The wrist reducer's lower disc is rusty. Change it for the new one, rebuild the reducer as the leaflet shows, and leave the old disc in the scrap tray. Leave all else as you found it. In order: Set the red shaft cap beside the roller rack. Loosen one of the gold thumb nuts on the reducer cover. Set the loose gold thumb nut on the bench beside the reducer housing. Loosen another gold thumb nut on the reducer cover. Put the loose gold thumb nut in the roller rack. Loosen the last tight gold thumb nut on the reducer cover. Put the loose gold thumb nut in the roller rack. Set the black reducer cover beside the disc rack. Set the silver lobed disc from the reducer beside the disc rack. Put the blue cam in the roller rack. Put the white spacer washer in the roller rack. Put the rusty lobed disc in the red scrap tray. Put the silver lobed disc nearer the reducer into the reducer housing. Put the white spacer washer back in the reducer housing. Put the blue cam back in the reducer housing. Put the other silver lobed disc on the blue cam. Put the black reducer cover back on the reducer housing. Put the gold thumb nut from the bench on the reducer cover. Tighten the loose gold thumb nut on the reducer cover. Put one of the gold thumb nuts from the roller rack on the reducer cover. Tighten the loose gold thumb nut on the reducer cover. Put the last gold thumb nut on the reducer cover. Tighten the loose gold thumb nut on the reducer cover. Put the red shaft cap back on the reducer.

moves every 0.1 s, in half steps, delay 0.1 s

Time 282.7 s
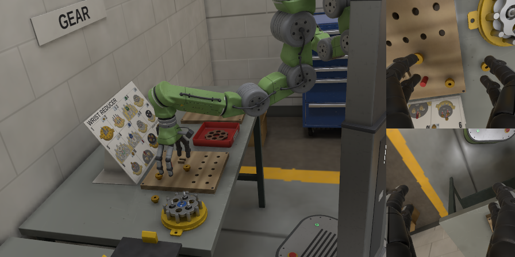C526 R612655713500600500432500427126t518426647i518574647m482574647r482426647e631621644 L459669535500600500451500413104t519560647i518441647m482440647r482561647e533626547

B514474436
B512477444
B509482455
B506489471
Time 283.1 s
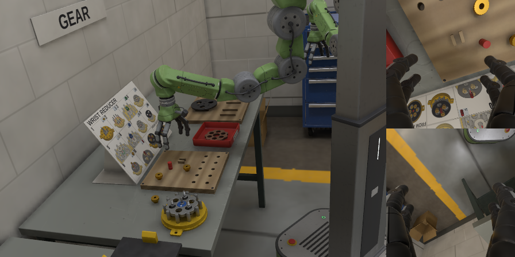C526 R643656725500600500419500442126t518426647i518574647m482574647r482426647e649621653 L457669581500600500434500425104t519560647i518441647m482440647r482561647e532626581

B503495487
hold
hold
hold
